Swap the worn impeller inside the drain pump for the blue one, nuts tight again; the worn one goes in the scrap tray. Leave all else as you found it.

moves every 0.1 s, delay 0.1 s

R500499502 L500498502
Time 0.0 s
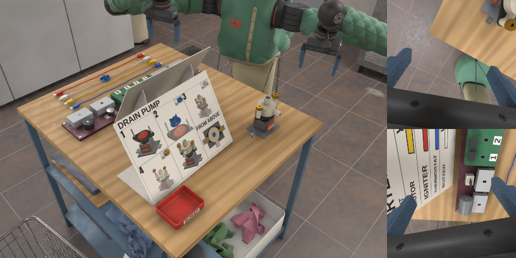C541 R469664577498600501411498546110e407663672 L613675533500600499412500548110e717675581

R500497502 L499496502
R500492502e502496495 L499492501e496495496
R499486501e502489496 L499486501e496488497
R500480502e503484496 L500479502e497482496
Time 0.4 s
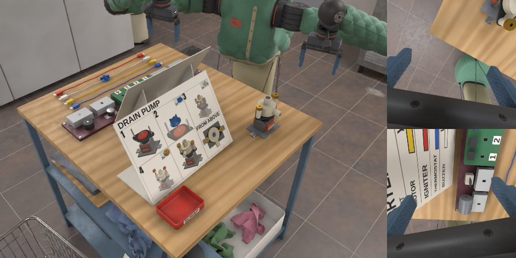C541 R470662577498600501411498546110e407662672 L613673532499600499412500548110e717674581

R500475502e503482495 L500474503e495481496
R500472502e503479494 L499472502e494478495
R499476502e503480495 L500475502e495479496
R499479501e502483495 L500478501e496481496
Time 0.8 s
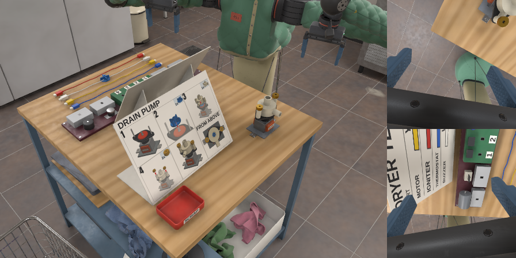C541 R470651577498600501411498546110e408650671 L613662533499600499412500548110e716663581

R500479501e502483495 L499479501e496481496
R500476501e502480495 L499476501e496478496
R500476502e502479496 L500476502e496478497
R499477503e502481496 L500476503e496479497
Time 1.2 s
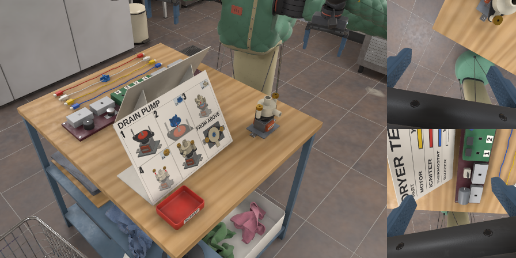C541 R470642576498600501411498546110e408641671 L613653533499600499412500548110e716654581

R500477502e502481495 L499477502e496480496
R500477502e503481495 L499477502e495480496
R500479501e503483495 L499478501e496481496
R499482502e502485495 L500480502e496483496
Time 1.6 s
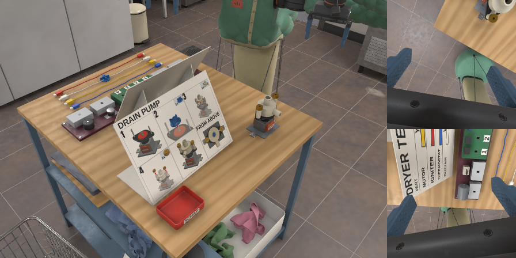C541 R470633577498600501411498546110e408633671 L613644533499600499412500548110e716645581

R499479502e502483495 L500478502e496481496
R499476502e502480495 L500477502e496478497
R500479502e502481495 L499479502e497478497
R500486502e501486496 L499485502e497483497
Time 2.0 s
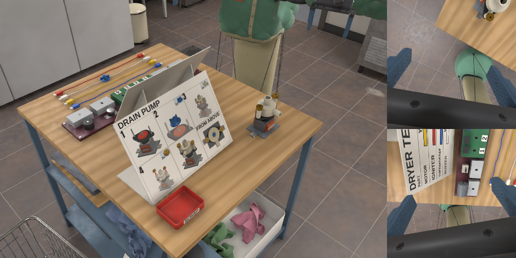C541 R469624577498600501411498546110e407624672 L613636533500600499412500548110e717636581

R500491502 L499490502e497490497
hold
hold
hold
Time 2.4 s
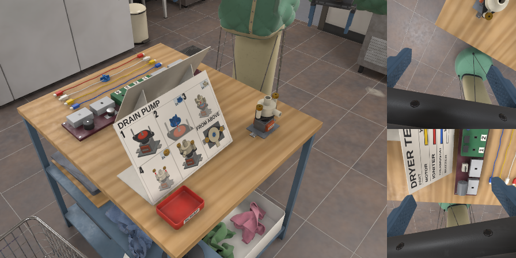C541 R470623577498600501411498546110e407622672 L613634533499600499412500548110e717633582

hold
hold
B502503499
B506511495
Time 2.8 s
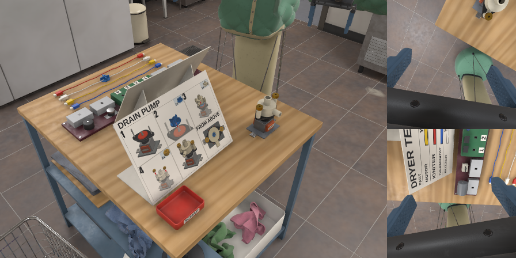C541 R470623577498600501411498546110e407622672 L613634533499600499412500548110e717633582

B511521491
B517531487
B522539484
L503501497 B525544482
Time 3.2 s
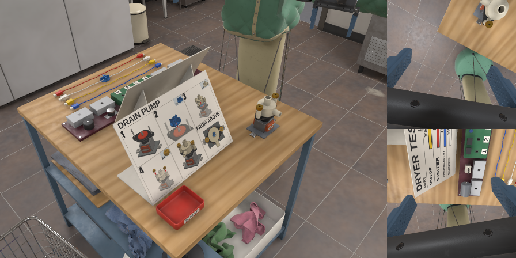C541 R471623569498600501413498549110e413622666 L613634520500600499414500551110e719633565

B527548480
B528549479
R499498504 B525544482
B522539484
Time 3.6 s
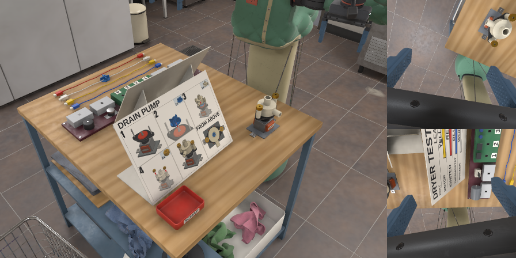C541 R475623556498600501416498554110e422622657 L614635498499600499417500555110e722633538

B518532487
B512522491
B506510496
hold
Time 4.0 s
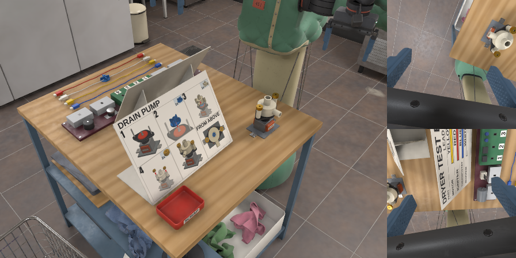C541 R476623550498600501418498556110e425622653 L613634489499600499418500558110e722633525

hold
hold
hold
hold
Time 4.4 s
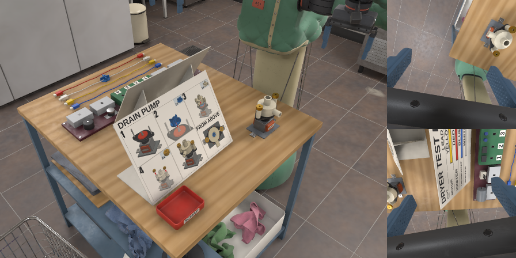C541 R475622551498600501418498557110e425622653 L613633490499600499418500558110e722633525

hold
hold
hold
L496503507500506500500
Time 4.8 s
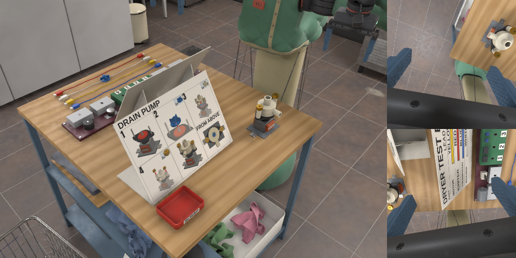C541 R476623550498600501417498556110e426622652 L613634489499600499418500558110e722633525

R500499502 L492510510500512500500
L487519514500520500500
L483525519500527500500
L477532524500534500500
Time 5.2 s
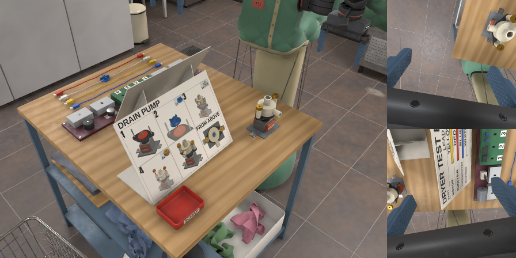C541 R476623550498600501417498556110e426622652 L609640493499600499433500574110e722635525

L472536528500539500500
L468541531500545500500e485511489
L468543533500547500500e482512488
L468543534500548501500e479515487
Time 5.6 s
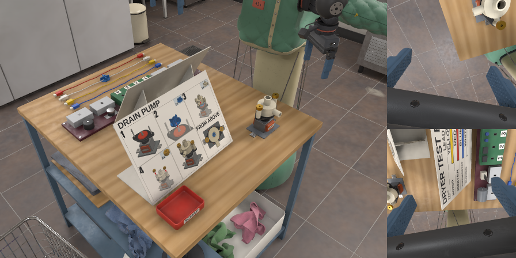C541 R476623550498600501417498556110e426622652 L597657505499600500487500599110e718639522

L469542533500547501500e477516486
L470541532500546500500e475516485
L474537528500541500500e475515487
L478532524500535501500e477515489
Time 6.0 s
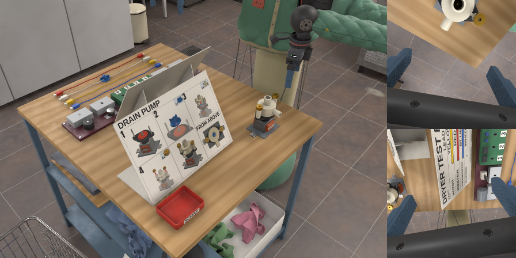C541 R476623550498600501417498556110e425621652 L584675519499600500551500586110e710644517

L482524519500528501500
L487518514500521500500
L491511510500514500500
L495506506500507501500
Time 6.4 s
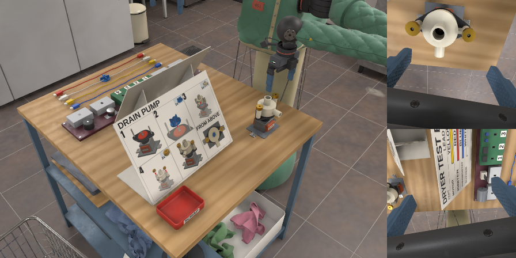C541 R476623550498600501417498556110e426622652 L577686526499600501581500559110e702650513

L498501503
hold
hold
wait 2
L500497502
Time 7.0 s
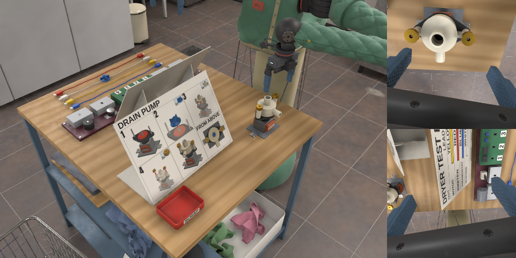C541 R476623550498600501417498556110e426622652 L577687527498600501582501557110e702650513

L500496503
hold
hold
hold
L500501503500508500460
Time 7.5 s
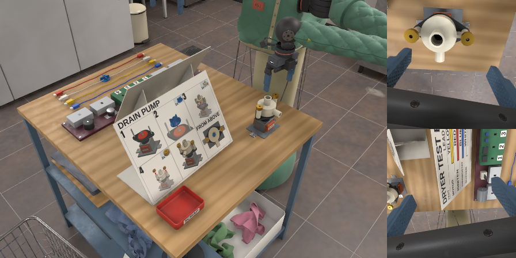C541 R476623550498600501417498556110e426622652 L577686527498600501582501557110e702650513

L500504506500518500460
L501507508500529500460
L502508511500538500460
L502510512499546500472e497507499
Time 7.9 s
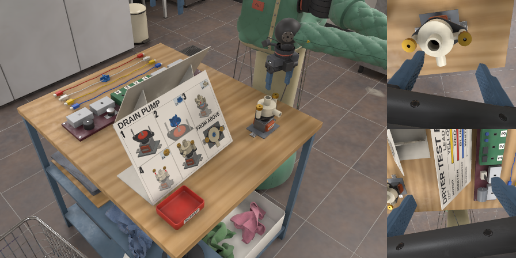C541 R476623550498600501417498556110e426622652 L577688528499600502593501536068e702651514

Re502499497 L502512513499550500500e497505499
L502511513500549500500e497507499
L502510512500544500500e497506500
L502512509500533500500
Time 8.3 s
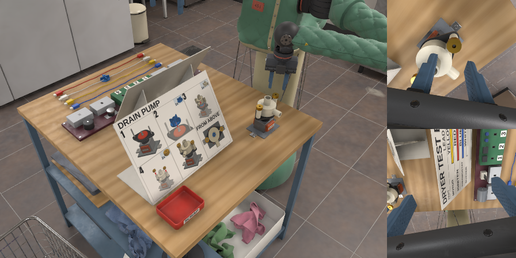C541 R476623550498600501417498556110e426621652 L579693533500600502595501469040e703653514

L501513506500522500500
L501517503500511500500
L500516501
L500515500
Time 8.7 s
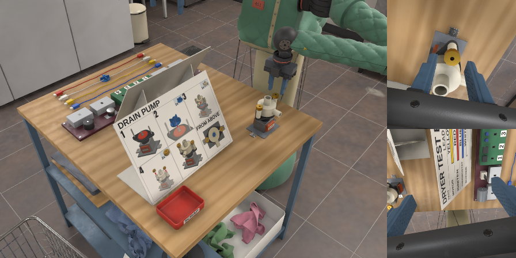C541 R476623550498600501417498556110e426621652 L580701535501600502578501437040e704656515

L500514501500500500460
L500508502
hold
hold
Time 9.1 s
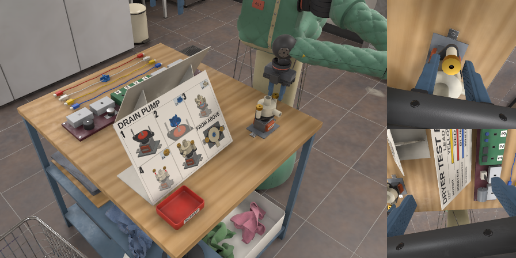C541 R476623550498600501417498556110e426621652 L580706535500600502578501437025e704658515

hold
hold
L500498502500478500500
L500498502500456500500
L500497502500446500500
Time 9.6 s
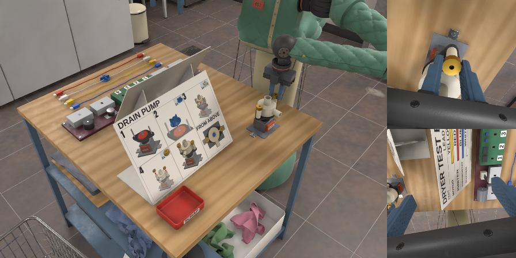C541 R476623550498600501417498556110e426621652 L580706535500600502589501454025e704659515

L499497502500446500500e495501498
L499497502500447500500e495500498
L499497503500447500500e495502498
L499497503500447500500e495503498
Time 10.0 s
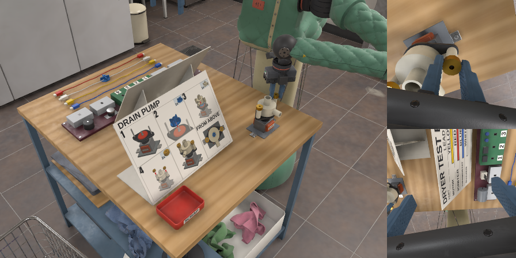C541 R476623550498600501417498556110e426621652 L579706535499600501595501531025e704659515

L499497503500446500500e495503498
L499497502500446500500e495503499
L498497502500445500500e495504498
L498497502500446500500e495503498
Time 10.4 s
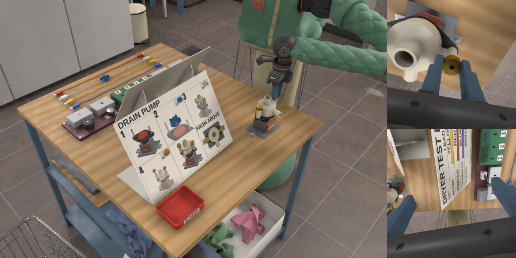C541 R476622550498600501417498556110e426620653 L579706534498600500545501589025e704659515

L498497502500447500500e495505498
L498497502500446500500e495503498
L498497501500447501500e495502498
L498497501500447501500
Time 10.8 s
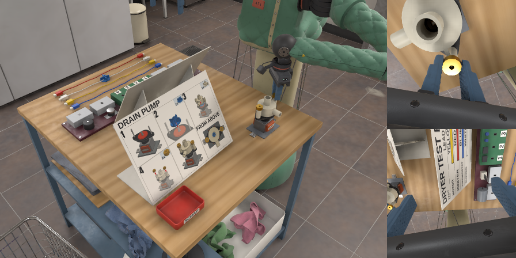C541 R476623550498600501417498556110e426621652 L579706534499600499468501595025e704660515

L498497501500447501500
L498497501500446501500
L498497501500447501500
L498497501500446500500e496501498
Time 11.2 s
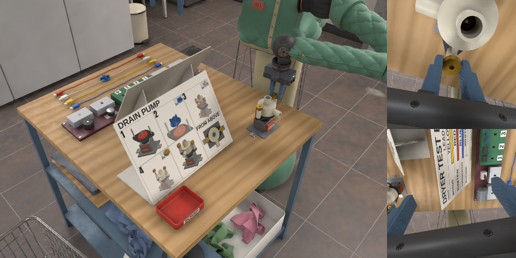C541 R476623550498600501417498556110e426621652 L580706533500600499411501545025e703661515

L499497501499446500500
L499497501499447500500
L499497501499446500500
L500496501500446500500
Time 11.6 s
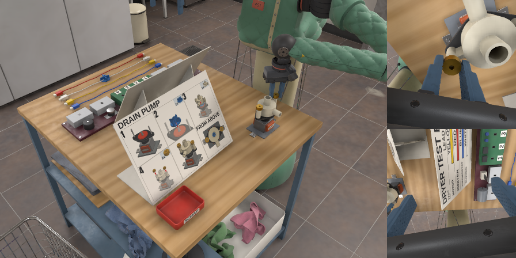C541 R476623550498600501417498556110e426621652 L580706534501600499402501479025e703662515

L500496501500450500515e497500499
L500496501499467500509
L500496501499490500500
L500498502500520500500
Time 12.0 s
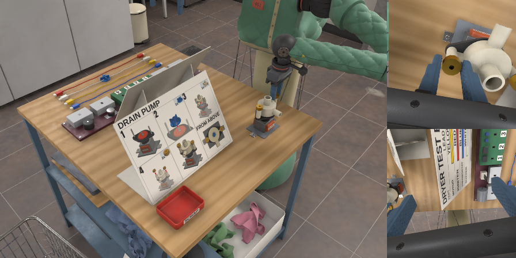C541 R476623550498600501417498556110e426620652 L581705534501600499437500422034e704661515

L500499501500544500500
L500499501500555500500
L500499501500557500500e495499498
L500499502500557500500e495498498
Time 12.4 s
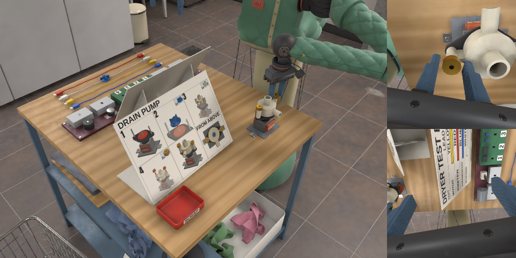C541 R476623550498600501417498556110e426621652 L580705533501600499407500463034e704662515

L499499502499557500500e495499498
L499499502499557500500
L500499502500558500500
L500498501500556500500
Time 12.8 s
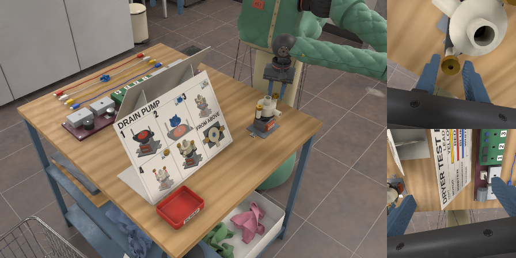C541 R476623550498600501417498556110e426620652 L579706533499600498416500554034e704661515

L500498501500557500500e496499498
L500498501500557500500e495498498
L500498501499556500500e496500499
L499498502499557500500e495500498
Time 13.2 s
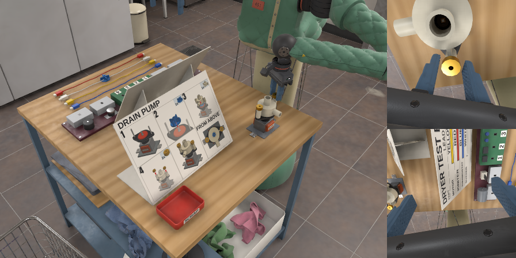C541 R476623550498600501417498556110e426621652 L579706534498600500473500596034e704660515

L499499503500558500500e495500498
L500499502500556500500e496502499
L500498501500557500500e496499498
L500499501499557500500
